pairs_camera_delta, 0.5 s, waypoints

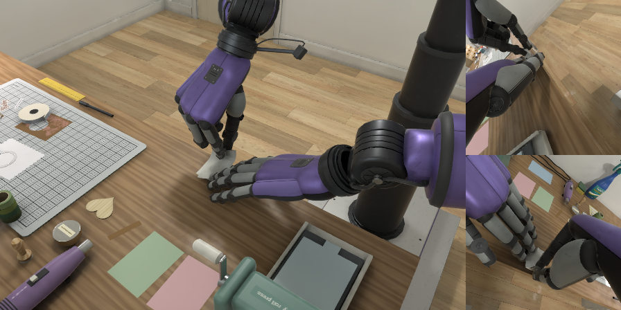R -28 -15 966, 7 67 74, -70 56 -45, 0, tips 25 64 219, 29 90 220, 11 79 110, -18 75 98, -39 73 89. L 117 152 892, -6 77 63, 77 44 -47, 52, tips 97 -182 130, 47 -251 169, 7 -268 178, -31 -253 170, -69 -213 153. Camera 1438, 1 -74 -67

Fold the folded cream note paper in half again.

R: position x=-4 y=+2 z=-3 rotation rx=+5.0 ry=+4.1 rz=-2.1 thumb thumb_x=+2 thumb_y=+18 thumb_z=-5 index index_x=+3 index_y=-15 index_z=-4 middle middle_x=+0 middle_y=+0 middle_z=+0 ring ring_x=+0 ring_y=+1 ring_z=+0 little little_x=+1 little_y=-1 little_z=+1 | L: position x=+1 y=+3 z=+2 rotation rx=-1.0 ry=+1.1 rz=-1.1 grip=-2 thumb thumb_x=+1 thumb_y=+0 thumb_z=+0 index index_x=+0 index_y=-1 index_z=+0 middle middle_x=+2 middle_y=+4 middle_z=+5 ring ring_x=+0 ring_y=+0 ring_z=+0 little little_x=-1 little_y=-3 little_z=-3
